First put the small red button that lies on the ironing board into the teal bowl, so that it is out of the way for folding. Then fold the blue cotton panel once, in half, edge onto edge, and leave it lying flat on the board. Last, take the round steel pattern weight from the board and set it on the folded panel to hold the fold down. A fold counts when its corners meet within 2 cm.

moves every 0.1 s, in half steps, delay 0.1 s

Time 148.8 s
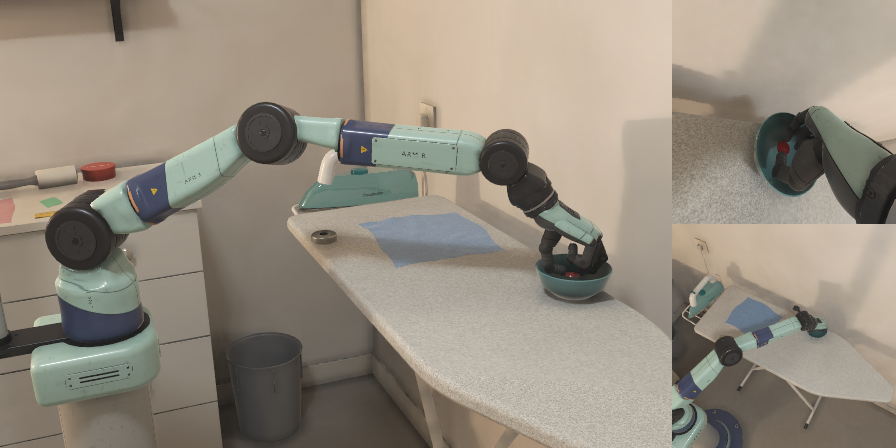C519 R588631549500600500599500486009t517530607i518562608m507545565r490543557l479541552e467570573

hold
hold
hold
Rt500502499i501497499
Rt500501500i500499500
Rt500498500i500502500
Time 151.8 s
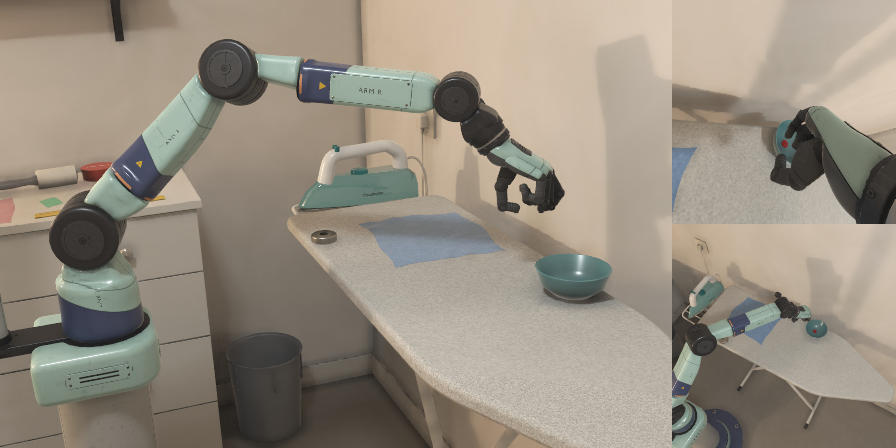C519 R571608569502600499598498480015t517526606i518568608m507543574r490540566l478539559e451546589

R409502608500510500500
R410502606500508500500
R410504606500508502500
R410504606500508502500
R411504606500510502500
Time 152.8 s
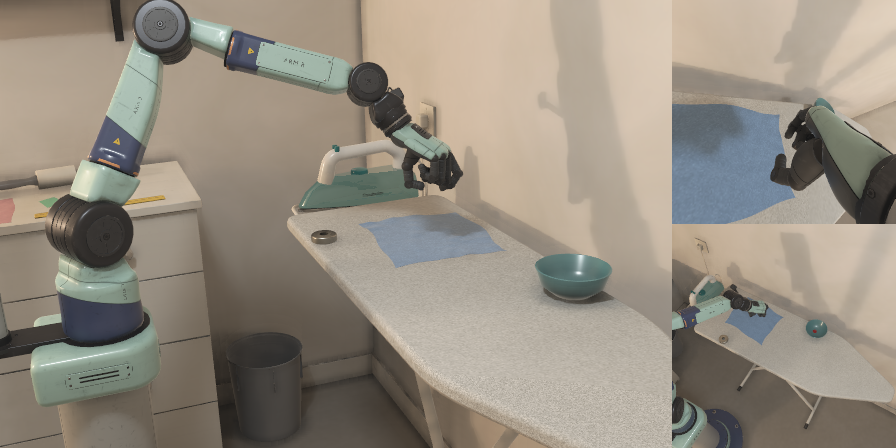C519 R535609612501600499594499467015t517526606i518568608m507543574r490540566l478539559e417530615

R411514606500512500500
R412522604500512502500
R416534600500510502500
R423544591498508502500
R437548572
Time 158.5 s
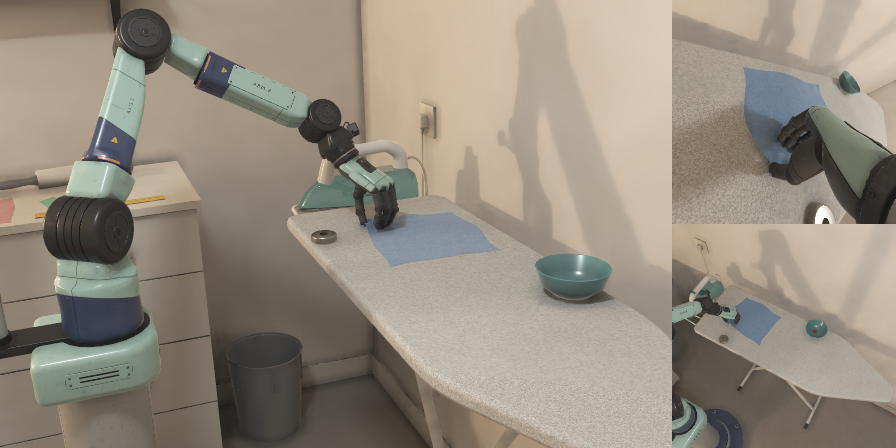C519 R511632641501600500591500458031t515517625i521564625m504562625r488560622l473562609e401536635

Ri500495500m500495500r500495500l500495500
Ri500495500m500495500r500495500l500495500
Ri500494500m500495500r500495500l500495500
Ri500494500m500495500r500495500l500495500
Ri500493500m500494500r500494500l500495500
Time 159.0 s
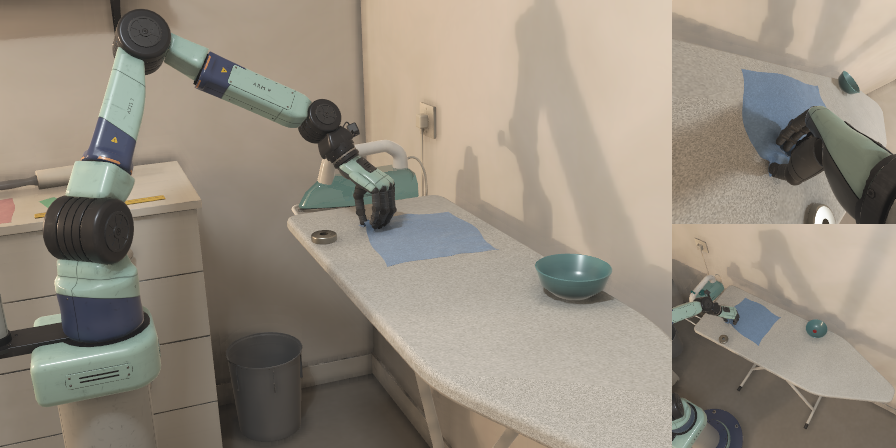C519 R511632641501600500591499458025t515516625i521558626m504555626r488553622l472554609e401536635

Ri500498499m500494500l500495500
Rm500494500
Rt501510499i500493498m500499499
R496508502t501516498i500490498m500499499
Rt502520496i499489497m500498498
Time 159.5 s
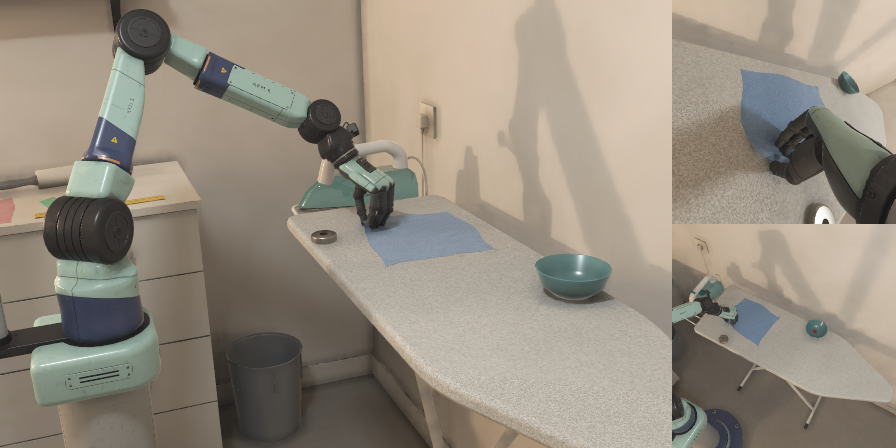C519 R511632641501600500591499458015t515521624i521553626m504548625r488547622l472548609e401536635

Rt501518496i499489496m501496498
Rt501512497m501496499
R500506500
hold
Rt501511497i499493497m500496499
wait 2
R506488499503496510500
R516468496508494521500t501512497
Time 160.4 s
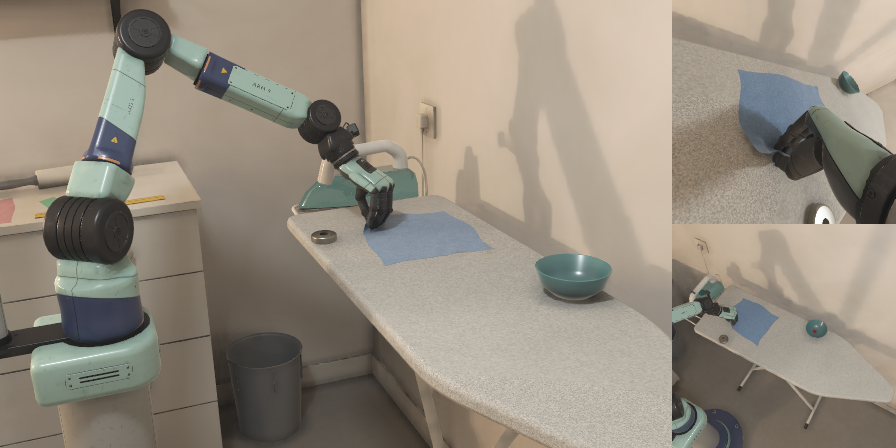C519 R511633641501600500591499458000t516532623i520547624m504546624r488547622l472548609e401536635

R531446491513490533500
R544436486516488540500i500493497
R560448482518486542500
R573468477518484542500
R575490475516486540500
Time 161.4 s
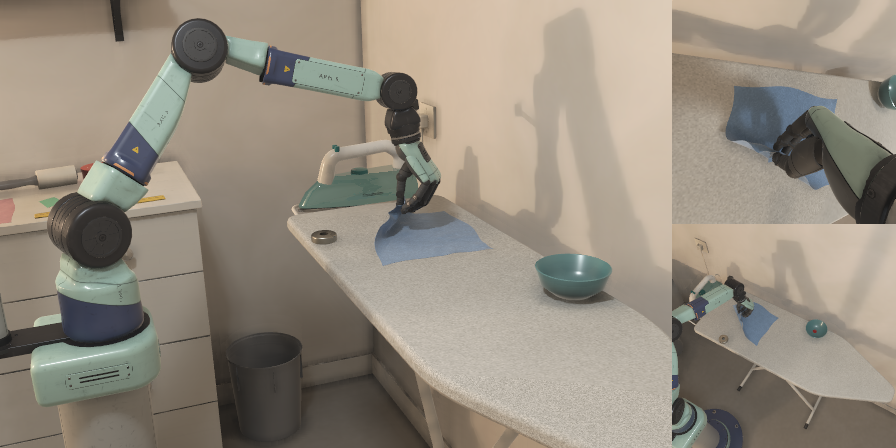C519 R527623636460591512587542473000t516532624i522546624m504547626r488547622l472548609e432540619

hold
R514504497i498493497l500501500
R529508493t500508497i499499499m500501498r499505500l499505500
R548512486t499501499i500511501m500510499r500510500l499514501
R556516481t499495500i500517501m500515500r499521502l499517501
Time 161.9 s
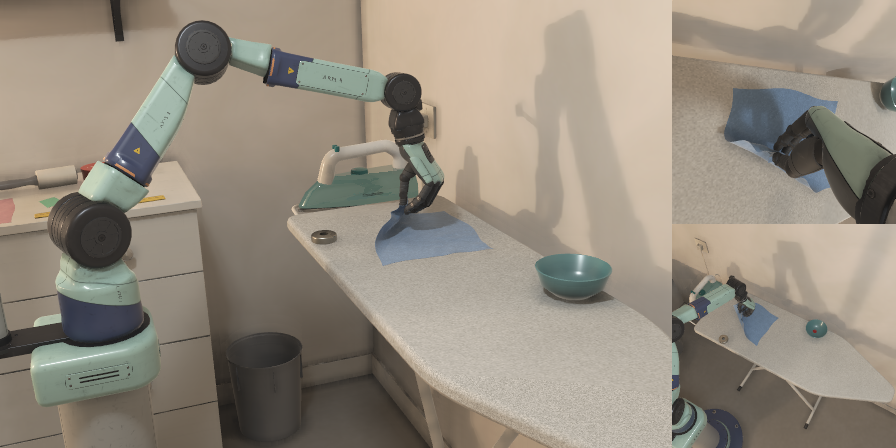C519 R529624635459590513586543474000t516533624i521547624m504548625r487548622l472550609e434541618

R556514481t499492502i499518501m500517501r500515500l501515500
R546512484t500494501r500508499
R529508491r501502499
Rt500499500i500501500m500501500
Rr500501500
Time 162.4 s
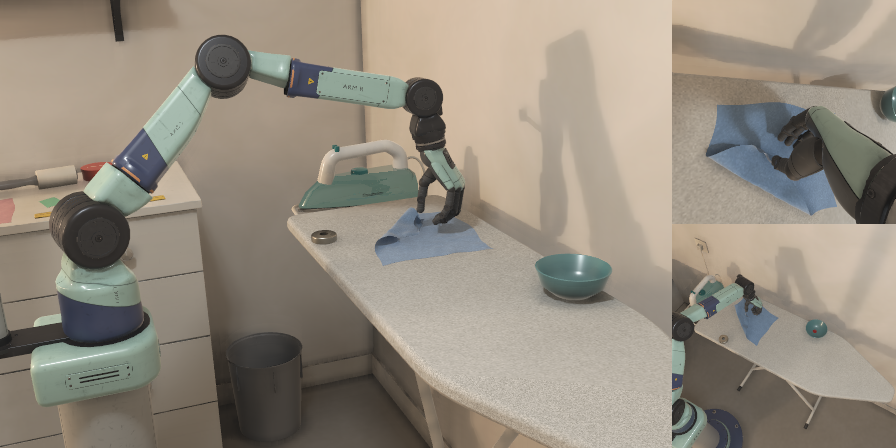C519 R539626632459590513586543474024t515527624i521567625m504567626r487566622l472569610e442548617

hold
hold
hold
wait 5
R496498500497500494500t500492500i500508500m500508500r500508500l500508500
R490496501493500485500t500490500i500510500m500510500r500510500l500510500
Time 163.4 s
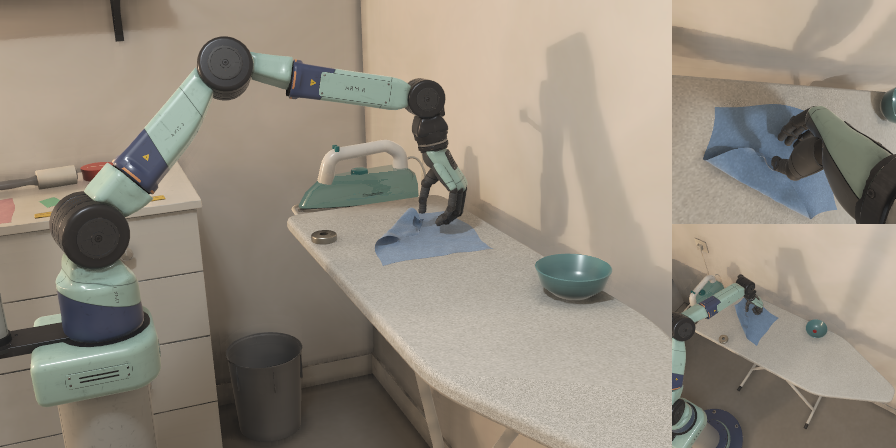C519 R539627632460591513587542474029t515525625i521569625m504568626r487569622l472571610e442548617

R482492500491498473500
R478490500489498465500
R474488500488498459500
R472488499488498457500
R470488501486498456500
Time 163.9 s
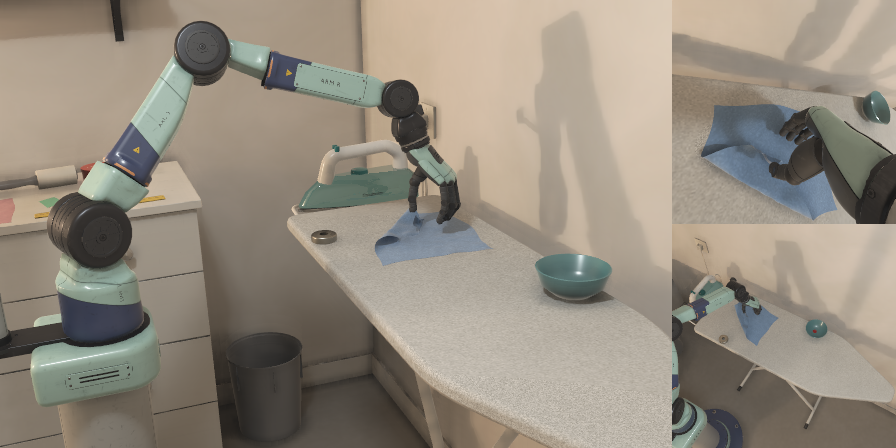C519 R536625632481598506594520472045t515517625i521577625m504577626r487577622l472579610e428539621

R468488501486496456500
R470490501486496456500
R470490499488496459500
R476494500489498467500
R482494500492498475500
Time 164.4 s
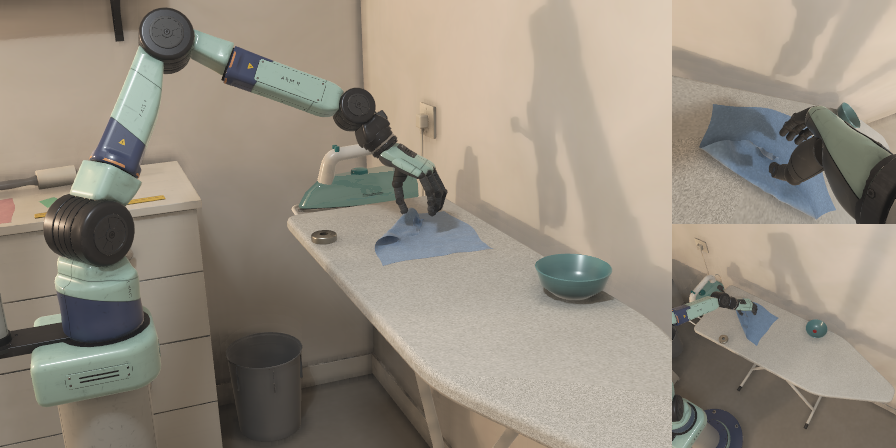C519 R532623631508600498596492474045t515517625i521577625m504577626r487577622l472579610e415535627

R490498501496500484500
hold
R498500500
hold
hold
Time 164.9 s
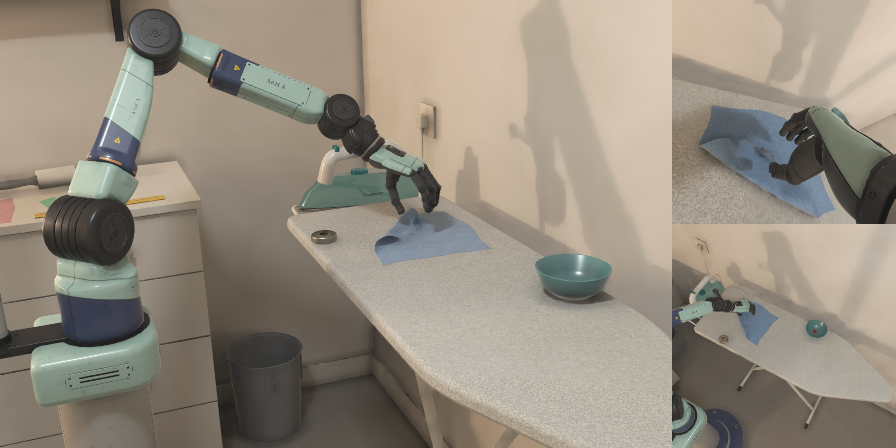C519 R530622631517598496595482474045t515517625i521577625m504577626r487577622l472579610e408536632

R500518504
R503532508
R518540506
R532534499
R547520488
R554508483
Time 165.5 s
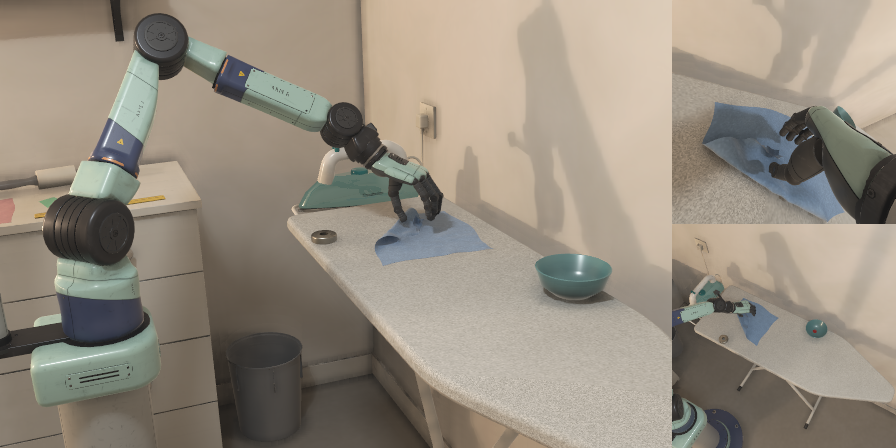C519 R532628632517598496595482474045t515517625i521577625m504577626r487577622l472579610e411539635

R558502477
R559500475500500500500
R559502475
R559502475
R554496479
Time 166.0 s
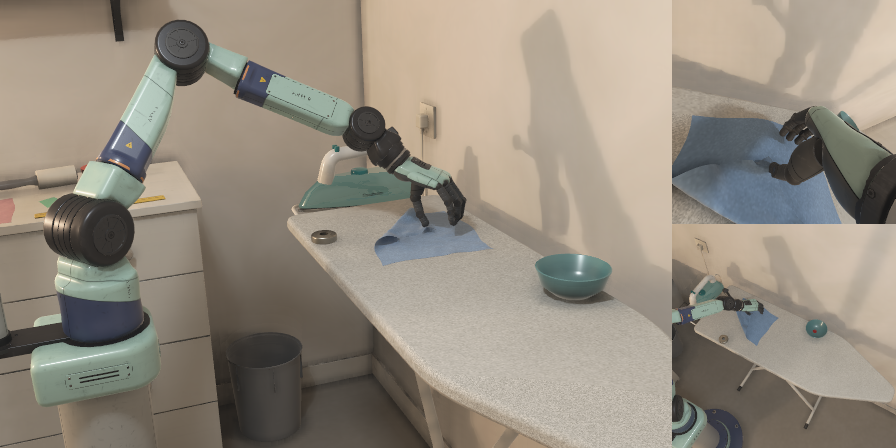C519 R543629628517598495595483474045t515517625i521577625m504577626r487577622l472579610e421542632

R548490480
R531486487
hold
hold
hold
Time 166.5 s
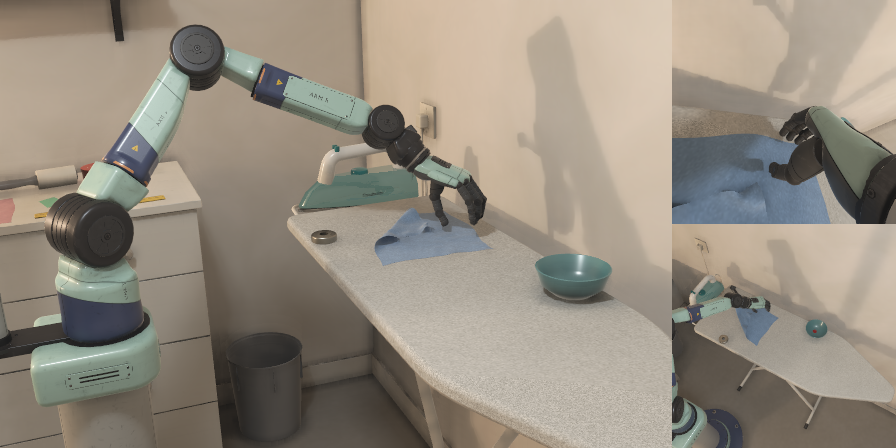C519 R552627625517598495595482474045t515517625i521577625m504577626r487577622l472579610e428544629

hold
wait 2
R479496506503504508500t500510500i500491500m500491500r500491500l501493500
R455492512506510517500t500514500i500488500m500488500r500488500l501490500
R422486521509518527500t500513500i500487500m500487500r500488500l500490499
R399486526513524533500t500503500i500496500m500498500l500492499
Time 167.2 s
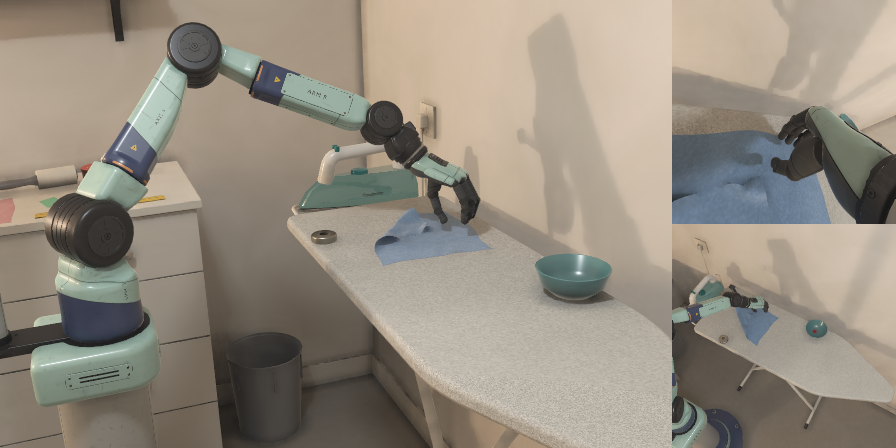C519 R548626626512599497595487471026t515527625i521567626m504567626r487568622l473571610e427543628

R391490530514528540500t501509498i500494499m500497499r500494500l500492500
R397500528514526540500t500503500i500495500m500495500l500496500
R422520521511520529500t500503500m500495500l500497500
R451536513t500503499i500497499m500499499e491502509
R475540506t501518494i500491497m500496498
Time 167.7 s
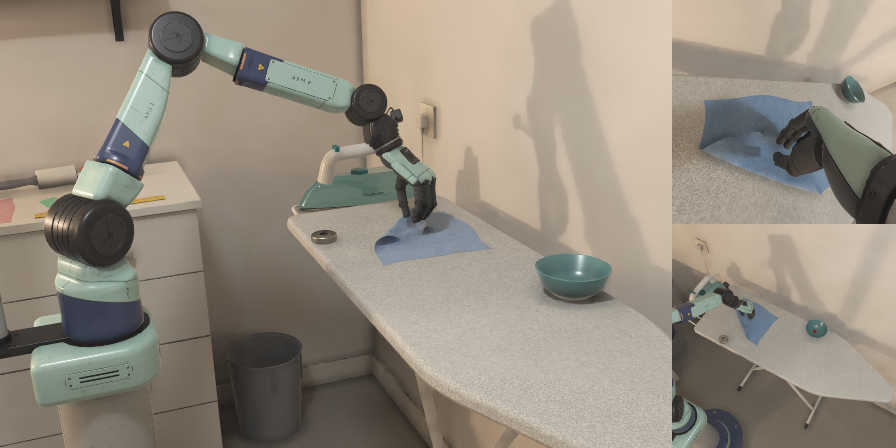C519 R528626631490599506589512456012t515533624i521559626m504560626r487560622l472562609e419537626

R490534503t500504499i500497499m500498499
R498520500t501508498i500495499m500496500
Rt499491503i500505501m500501501
hold
Ri500504501
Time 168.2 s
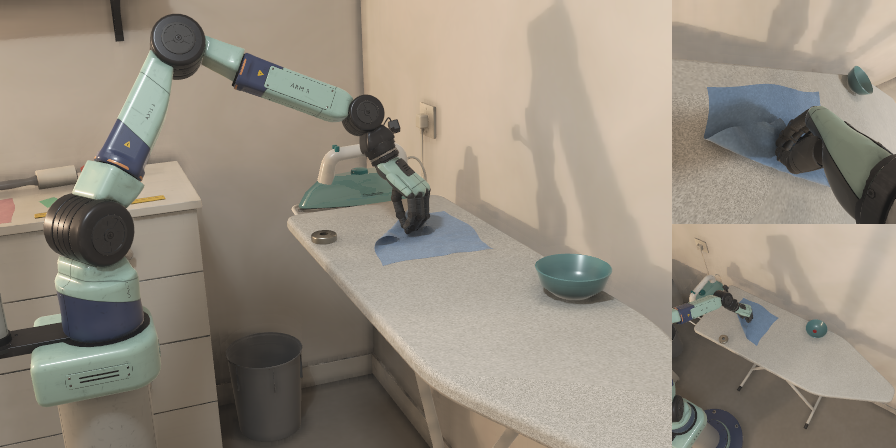C519 R526632632488599506588514455003t515539623i521557624m504558625r487560622l472562609e419538628

Rt500497501
hold
hold
R500502500
R500504500
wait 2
Ri500501501
R502502500500496502500
R514502503500482500500i500502501
R523502508500468500500
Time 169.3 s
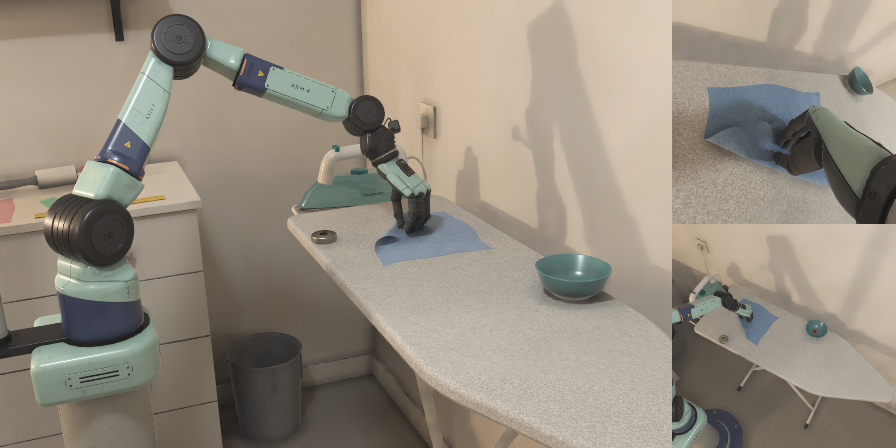C519 R526632632488599506589514456009t515534625i521558625m504559625r487560622l472562609e419539628

R533502513500456500500
R535502515500452500500i501504501
R535502517500450500500
R534502521500448500500i501505501
R532502523500448500500i501505501
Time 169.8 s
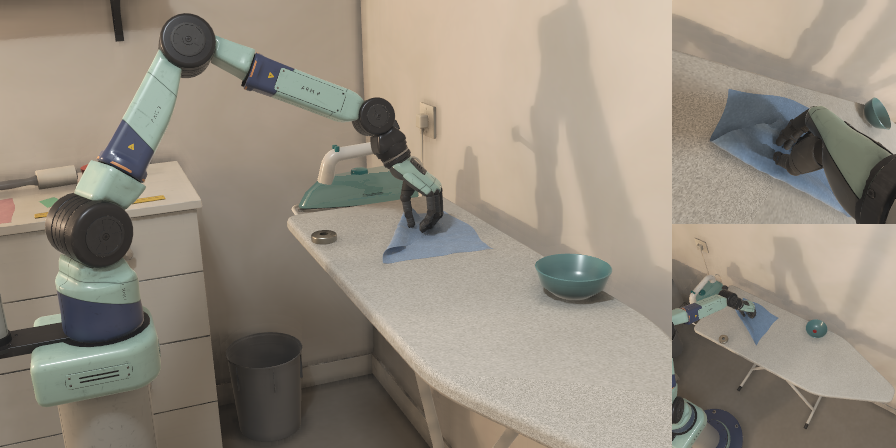C519 R533632634486599502598514483009t515534625i521557625m504559625r487560622l472562609e425538622

R530502527500448500500i501506502
R525502529502450500500
R523502530502450500500
R521502530502450500500i500506501
R519502528500456500500
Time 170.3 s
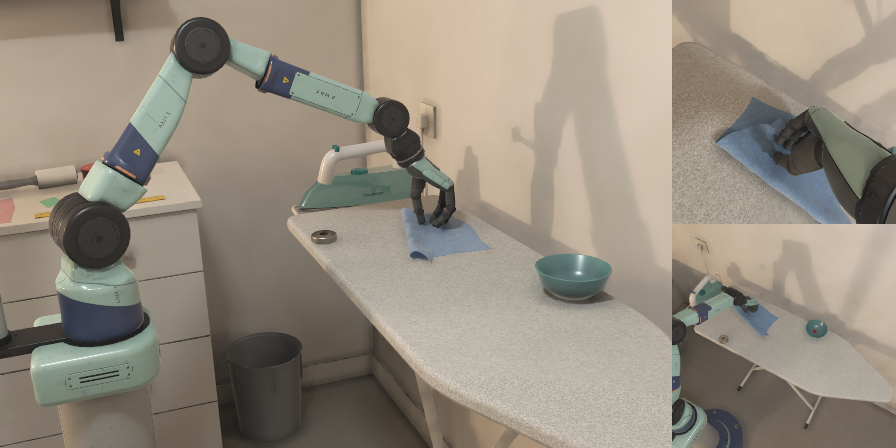C519 R538632639486599497597514518009t515534625i521558625m504559625r487560622l472562609e433538613

R512502519500470500500
hold
hold
hold
Ri500503501
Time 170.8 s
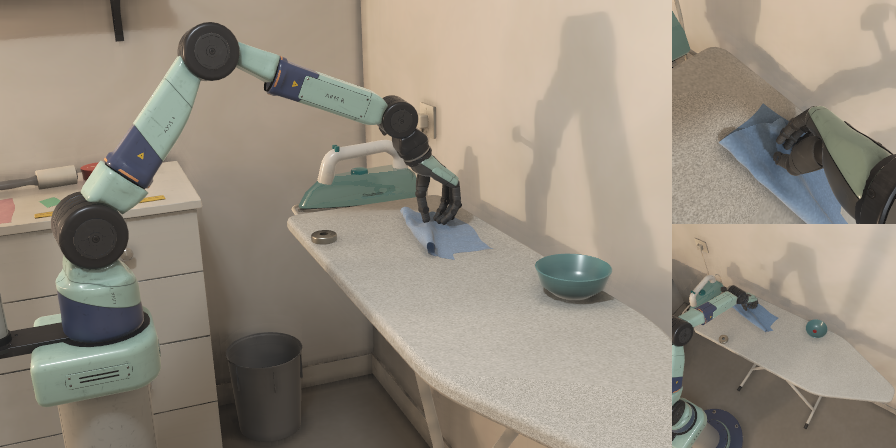C519 R540632642487599495593514533011t515534625i521561625m504559625r487560622l472562609e437539609

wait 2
Ri500502501
hold
R500504502500498500500
R501504506500488500500
R505504513500474500500i501502501
R506504519500464500500
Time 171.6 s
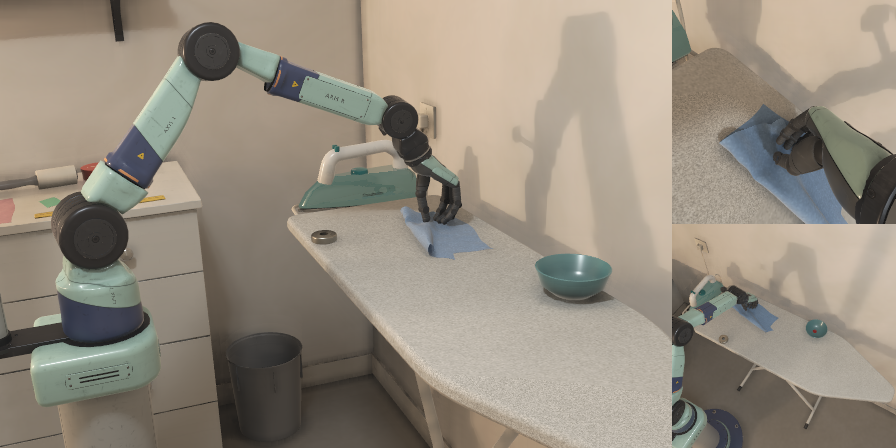C519 R540632642488599495592514536010t515534625i521559626m504559625r487560622l472562609e438540607

R506504525500458500500
R505504527500458500500
R506502525500460502500
R502498518500470502500
R501490510500484502500i500504501
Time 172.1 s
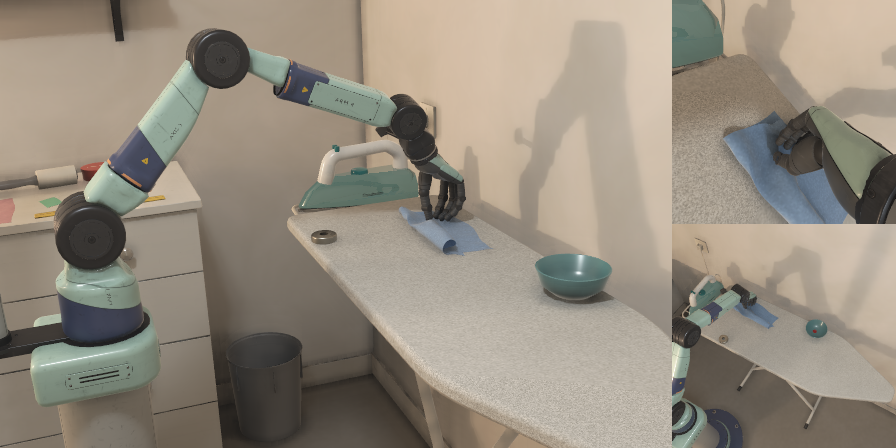C519 R542632646489599492581514557009t515534625i521558626m504559625r487560622l472562609e443542603

R500472502502500500500
R501454490502510500500i500501500
R505446464500520500500i500498499
R511448431500526500500
R514464401500530500500
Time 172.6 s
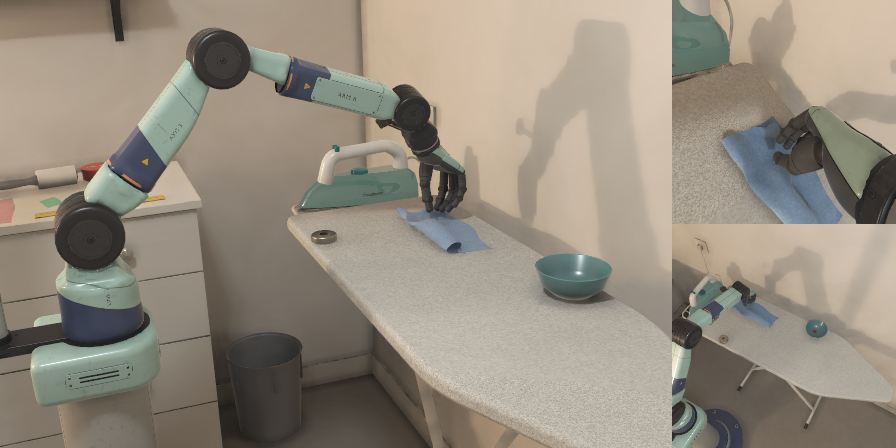C519 R542626646489599492579514559011t515534625i521561626m504559625r487560622l472562609e442541601

R515478381500530500500
R514488375500530500500
R516492377500528500500
R512494395500524500500
R510496419500518500500
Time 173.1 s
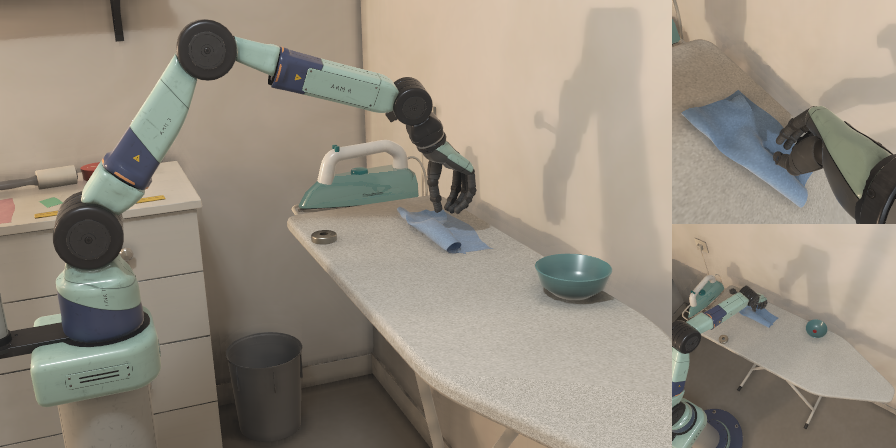C519 R545621624488599494590514542010t515534625i521560626m504559625r487560622l472562609e439536595

R505498448498512500500
R503498472
hold
R502500498500500500500
hold
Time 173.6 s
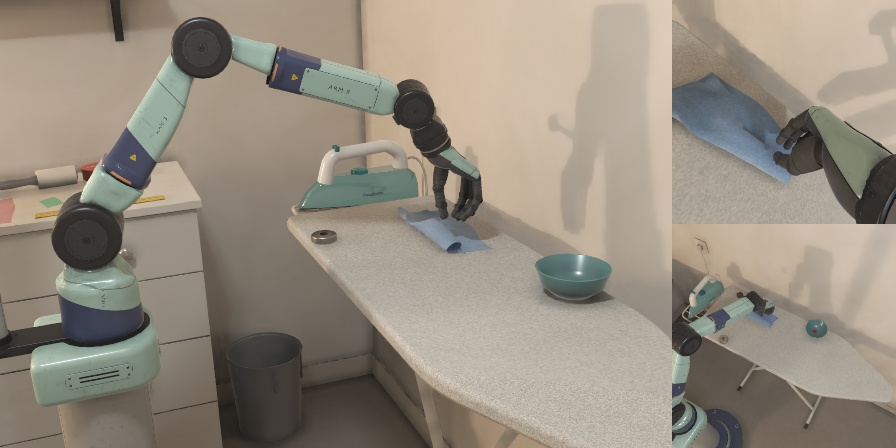C519 R546621613487599495593514534010t515534625i521560626m504559625r487560622l472562609e438535593

hold
R495502508499508508500t500490500i500510500m500511501r500509500l500510500
R493506513497518514500t500480500i500518500m500520500r500519500l500516501
R490510521496526520500i500518500
R490512521494530524500l500511500
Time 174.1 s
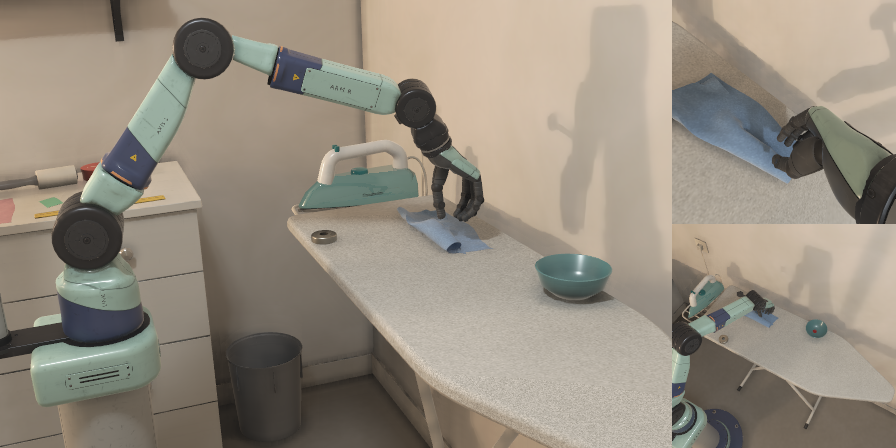C519 R546621614484599495594517531029t515525625i521569626m504569626r487569622l472571610e439536594

R490514521494532526500i500504500r500504500
R490518519494532526500
R491522515496524518500
R493524511
R495526508
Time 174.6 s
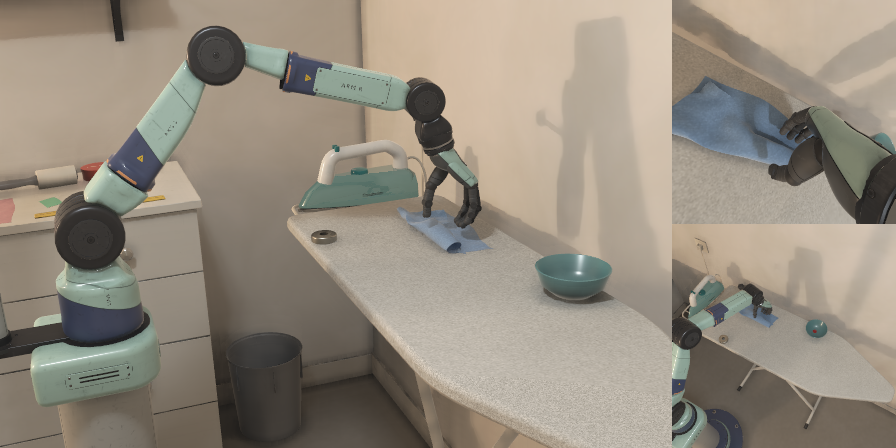C519 R543624618468595497594532510050t515514625i521580626m504579625r487580622l472582610e442541602

R495526506
R498526504500500502500
R500524502
hold
hold
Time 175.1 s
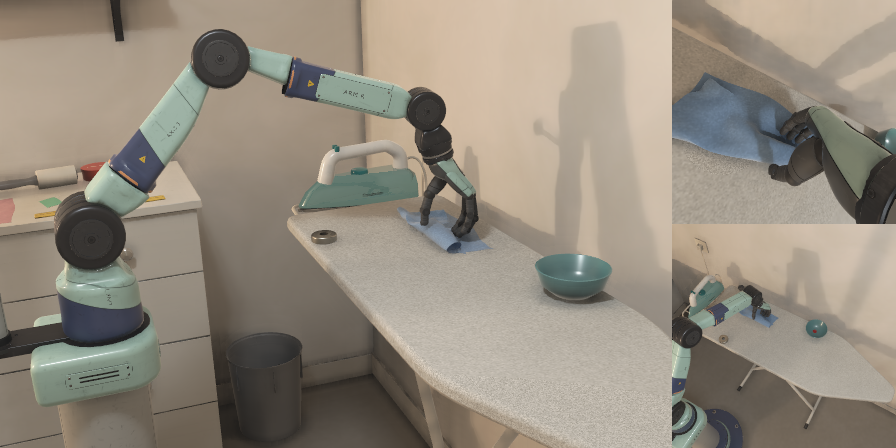C519 R542629619466594497594534508050t515514625i521580626m504579625r487580622l472582610e444543603

R500504500
hold
hold
R508504501500488500500
R518504500500476500500
R526502500500466500500
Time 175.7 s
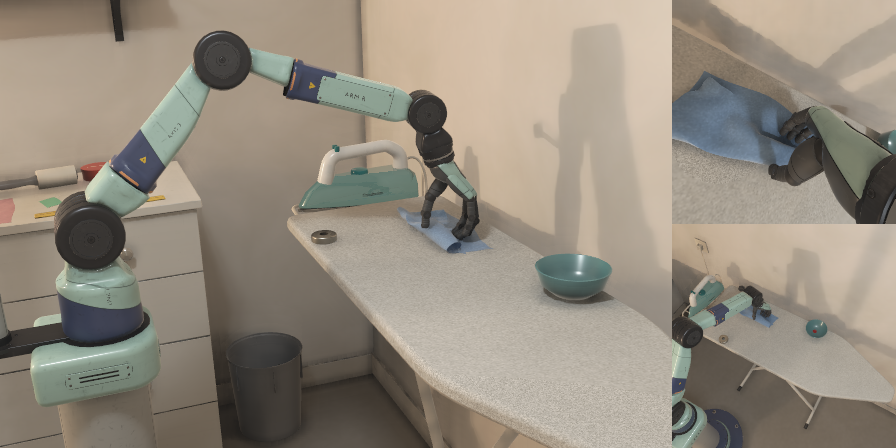C519 R543630619466594496593534511049t515514625i521577625m504579625r487580622l472582610e444543603

R530502501500462500500i500503500
R532502503500462500500i500504500
R530502503500466500500i500504500
R522502504500474500500i500505500
R512502501i500505500
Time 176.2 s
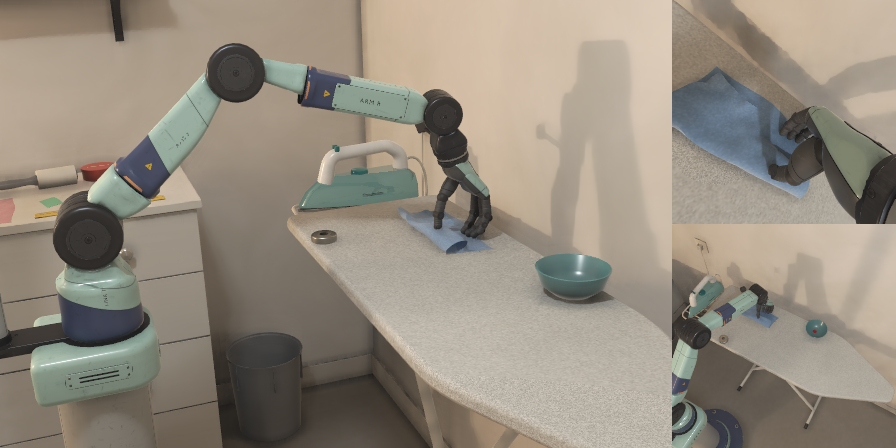C519 R549630619468594488588534533049t515514625i521577625m504579625r487580622l472582610e450548599

hold
Ri500505501
hold
Ri500505501
hold
R502502498500492502500i500506500
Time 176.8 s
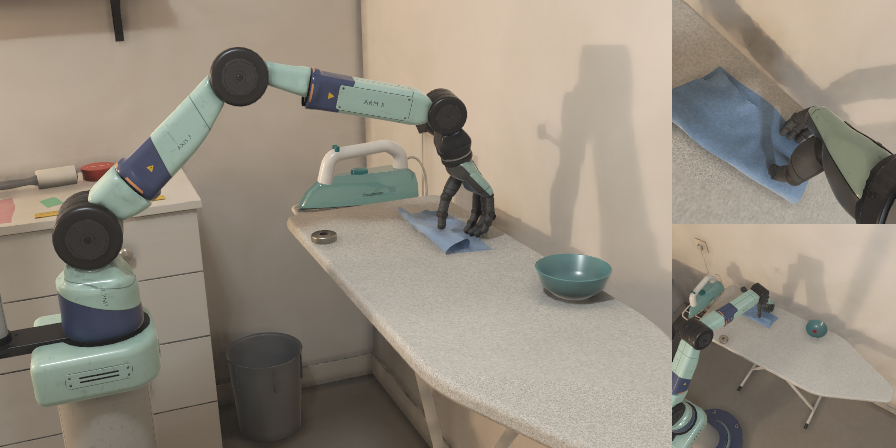C519 R550630619469594487586534537049t515514625i521578626m504579625r487580622l472582610e452549598

R506502499500482502500
R508502497500472500500
R510502497500468500500
R508502497500474500500
hold
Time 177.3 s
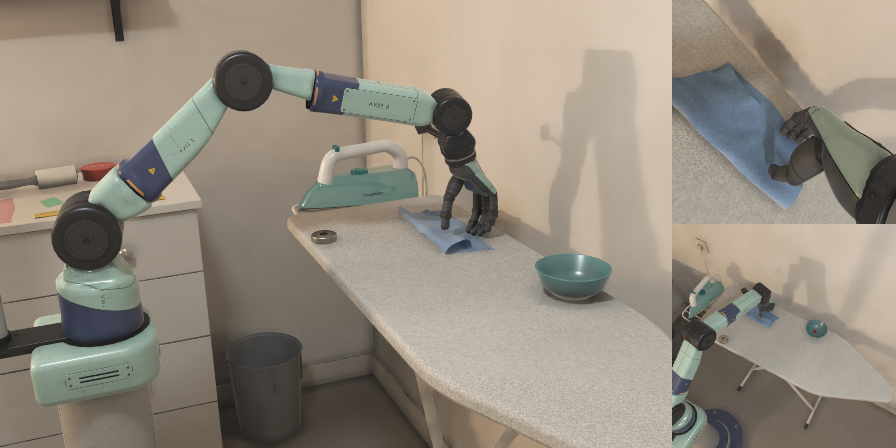C519 R551630619471594482579534551050t515514625i521580625m504579625r487580622l472582610e454551596

hold
hold
hold
R498500500t500499500i500505500m500502501r500501500l500502500
R498480500t500489500i500516499m500512500r500511500l501508499
R492458501i500517499m500511500e485484507
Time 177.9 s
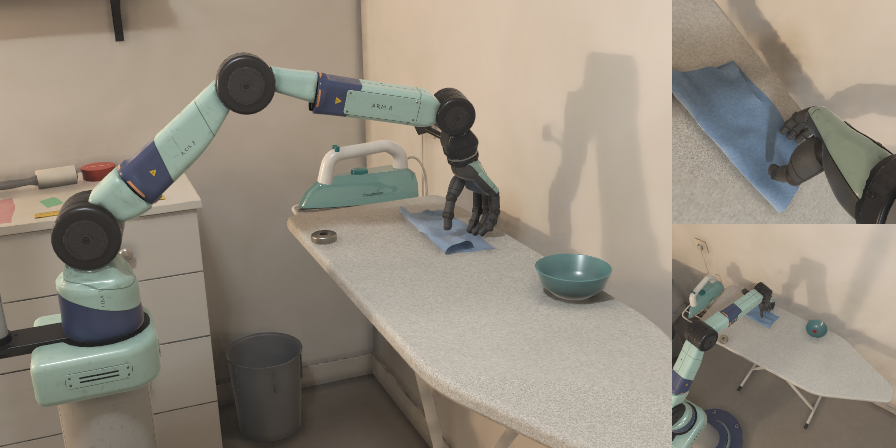C519 R552629619472594481578534553052t515513625i521582625m504580625r487581622l472583610e454552595

R468436503502504496500i500515499
R437430504505506492500i500499500
R401446505507508489500i500494501
R377472506507510485500i500493501
R361494509508510483500
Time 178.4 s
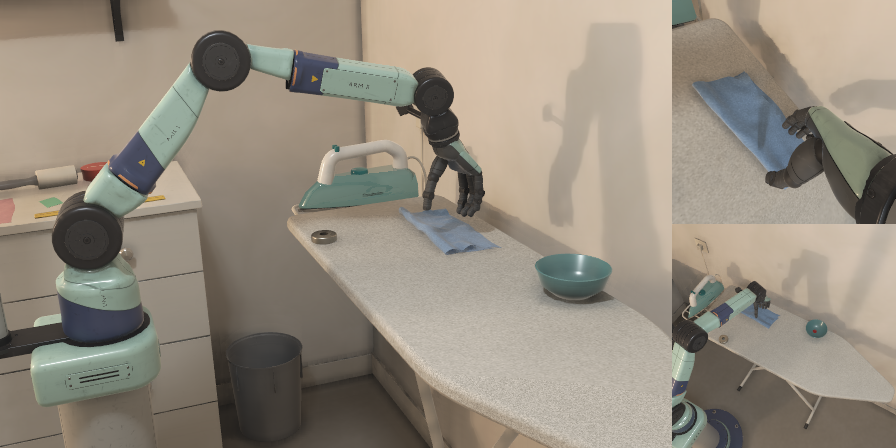C519 R542619619475596484581529551073t515503625i521593625m504590625r487591622l473590609e445541595

R355502508510512483500
R353506506510512483500
R353506506510512483500
R353508506510512483500
R355508506510510483500
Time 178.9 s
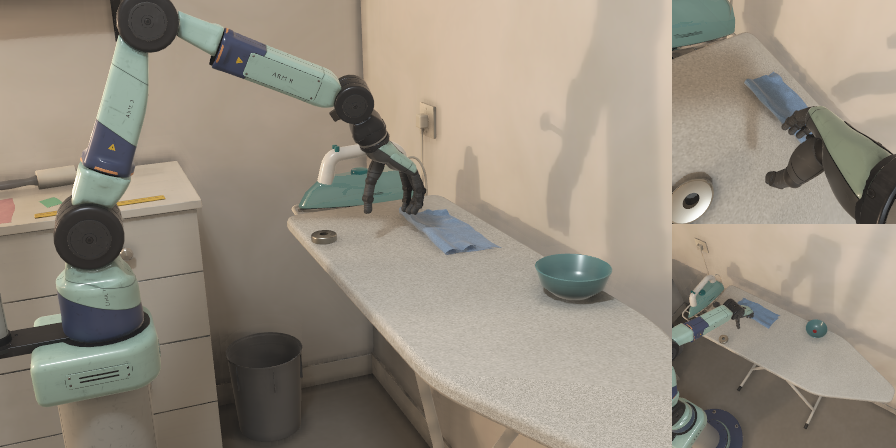C519 R513619621487599492588515546072t515503625i521591626m504590625r487591622l473590609e417523591

R359508507510510483500
R365508507507510485500
R385506505507508487500
R411506504505506490500
R445504503
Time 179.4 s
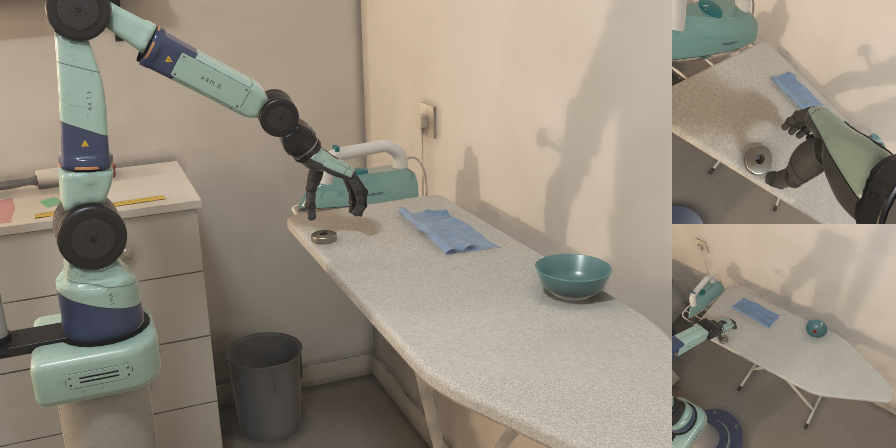C519 R487620622498600499592502540072t515503625i521591626m504590625r487591622l473590609e390516583

R472502501502502498500
hold
hold
R500500500
hold
R514500497498502502500
